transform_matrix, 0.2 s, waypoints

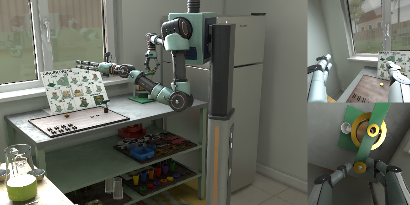R 551 -608 211, 0 0 -100, 99 -11 0, 33, tips 0 -25 146, 12 24 147, -12 25 147. L 548 250 373, 100 -2 8, -1 -98 -18, 126, tips 0 75 145, 12 -74 147, -12 -74 147. Base. Camera -478 1781 650, 38 -89 -26, -92 -39 -1
right matrix: 0.112 0.994 -0.003 0.551 0.994 -0.112 0.003 -0.608 0.003 -0.003 -1.000 0.211; gripper: 0.033; thumb: 0.000 -0.025 0.146; index: 0.012 0.024 0.147; middle: -0.012 0.025 0.147
left matrix: -0.088 -0.009 0.996 0.548 -0.175 -0.984 -0.024 0.250 0.981 -0.177 0.085 0.373; gripper: 0.126; thumb: 0.000 0.075 0.145; index: 0.012 -0.074 0.147; middle: -0.012 -0.074 0.147
base: 0.000 0.000 0.000

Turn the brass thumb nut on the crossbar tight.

right matrix: -0.747 0.664 -0.007 0.551 0.664 0.747 0.001 -0.610 0.006 -0.004 -1.000 0.211; middle: -0.012 0.025 0.146
left matrix: -0.088 -0.009 0.996 0.548 -0.172 -0.985 -0.024 0.250 0.981 -0.173 0.085 0.374
base: 0.000 0.000 -0.001
